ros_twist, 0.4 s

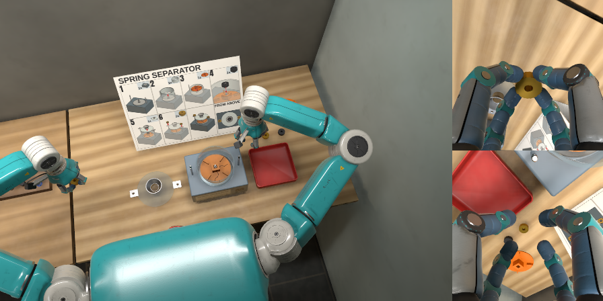R 404 -288 196, 0 0 -100, 100 5 0, 35, tips 0 -24 123, 24 0 123, 0 24 123, -24 0 123. L 374 273 200, 0 0 -100, 37 93 0, 20, tips 0 17 122, 15 0 122, 0 -17 122, -19 0 122. Base. Camera -77 -110 1246, 39 -8 -92, -21 -98 -1

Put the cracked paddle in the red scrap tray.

right_twist: {linear: {x: -0.044, y: 0.124, z: 0.020}, angular: {x: 0.00, y: 0.00, z: -0.05}}
right_gripper: {position: 0.034}
right_thumb: {thumb_x: 0.000, thumb_y: 0.000, thumb_z: 0.000}
right_index: {index_x: 0.000, index_y: 0.000, index_z: 0.000}
right_middle: {middle_x: 0.000, middle_y: 0.000, middle_z: 0.000}
right_ring: {ring_x: 0.000, ring_y: 0.000, ring_z: 0.000}
left_twist: {linear: {x: 0.000, y: 0.000, z: 0.000}, angular: {x: 0.00, y: 0.00, z: 0.00}}
left_gripper: {position: 0.005}
left_thumb: {thumb_x: 0.000, thumb_y: 0.000, thumb_z: 0.000}
left_index: {index_x: 0.000, index_y: 0.000, index_z: 0.000}
left_middle: {middle_x: 0.000, middle_y: 0.000, middle_z: 0.000}
left_ring: {ring_x: 0.000, ring_y: 0.000, ring_z: 0.000}
cmd_vel: {linear: {x: 0.000, y: 0.000}, angular: {z: 0.000}}
